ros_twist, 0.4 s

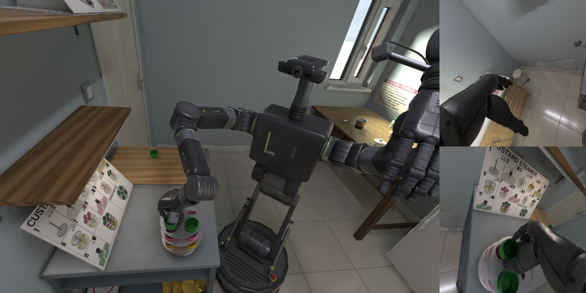R 534 -195 188, 0 0 -100, 11 -99 0, 29, tips 15 16 124, 15 74 125, 7 45 63, -10 42 56, -22 42 51. L 421 246 579, 0 0 -100, -100 0 0, 96, tips 15 12 123, 21 -106 124, 4 -106 125, -13 -107 122, -28 -104 102. Base. Camera 823 132 783, -72 -42 -56, -55 83 9

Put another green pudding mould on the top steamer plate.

right_twist: {linear: {x: -0.001, y: -0.002, z: -0.015}, angular: {x: 0.00, y: 0.00, z: 0.00}}
right_gripper: {position: 0.014}
right_thumb: {thumb_x: 0.000, thumb_y: 0.000, thumb_z: 0.000}
right_index: {index_x: 0.000, index_y: 0.000, index_z: 0.000}
right_middle: {middle_x: 0.000, middle_y: 0.000, middle_z: 0.000}
right_ring: {ring_x: 0.000, ring_y: 0.000, ring_z: 0.000}
right_little: {little_x: 0.000, little_y: 0.000, little_z: 0.000}
left_twist: {linear: {x: 0.000, y: 0.000, z: 0.000}, angular: {x: 0.00, y: 0.00, z: 0.00}}
left_gripper: {position: 0.096}
left_thumb: {thumb_x: 0.000, thumb_y: 0.000, thumb_z: 0.000}
left_index: {index_x: 0.000, index_y: 0.000, index_z: 0.000}
left_middle: {middle_x: 0.000, middle_y: 0.000, middle_z: 0.000}
left_ring: {ring_x: 0.000, ring_y: 0.000, ring_z: 0.000}
left_little: {little_x: 0.000, little_y: 0.000, little_z: 0.000}
cmd_vel: {linear: {x: 0.000, y: 0.000}, angular: {z: 0.000}}
